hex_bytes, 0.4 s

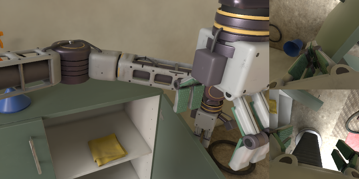R 124 206 236, 0 100 0, 41 0 -91, 112. L 243 486 511, 5 99 9, -53 10 -84, 0. Camera 1306, 2 50 86, 100 -4 0

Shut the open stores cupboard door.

8027FE8008008007FF00052AA647D38C57B359BFF8
